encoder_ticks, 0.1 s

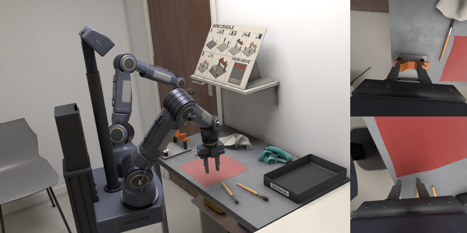R joints 4 30 28 112 -40 56 -42, 401 -115 75, 0 1 -100, 100 2 0, 39. L joints -24 16 -43 102 -10 61 1, 409 337 143, 0 0 -100, 23 -97 0, 43. Torso joints 430. Base. Camera -104 -1548 913, 23 91 -35, 95 -28 -11
2091,2389,2366,3325,1598,2684,1567,39,1770,2225,1559,3212,1935,2738,2054,43,430,0,0,2048

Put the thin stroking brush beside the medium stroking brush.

2148,2372,2351,3319,1597,2677,1504,37,1747,2266,1585,3190,1957,2739,2095,43,430,0,0,2048
